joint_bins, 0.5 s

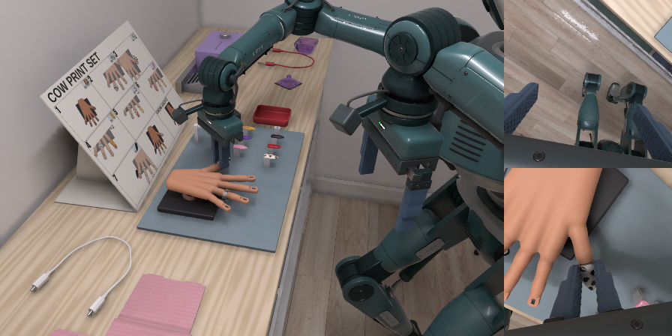R joints 104 32 -109 80 -76 81 -159, 539 -179 69, 0 0 -100, 41 -91 0, 16. L joints 127 52 -92 109 -59 107 -118, 367 219 277, 0 0 -100, 0 -100 0, 110. Torso joints 289. Base. Camera 635 644 666, -16 -78 -60, -98 19 1

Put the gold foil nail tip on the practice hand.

129 128 129 127 129 129 127 65 128 128 128 128 128 128 128 255 128 128 128 128
